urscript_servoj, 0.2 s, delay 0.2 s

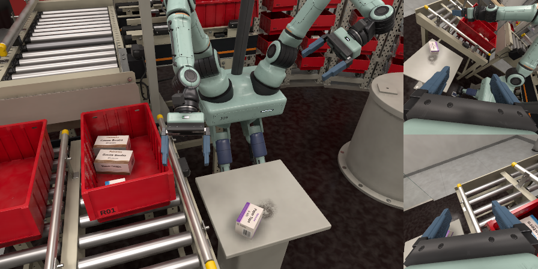R joints 17 7 -1 108 50 -7 113, 480 -400 289, 79 -22 -58, -27 -96 1, 94. L joints -5 0 0 101 37 77 104, 302 67 415, -5 -83 -55, -91 -19 37, 94. Torso joints 280. Camera 1016 -524 787, -76 24 -60, 29 96 0
servoj([0.2914, 0.1233, -0.0123, 1.8825, 0.8795, -0.1179, 1.9756]) # right
rq_move(0) # right
servoj([-0.0832, 0.0031, -0.0051, 1.7544, 0.6480, 1.3475, 1.8220]) # left
rq_move(0) # left
set_torso([0.280])

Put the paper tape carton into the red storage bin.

servoj([0.0407, 0.3356, 0.0368, 1.9244, 1.0605, -0.6183, 2.0999]) # right
servoj([-0.0832, 0.0031, -0.0051, 1.7534, 0.6483, 1.3484, 1.8220]) # left
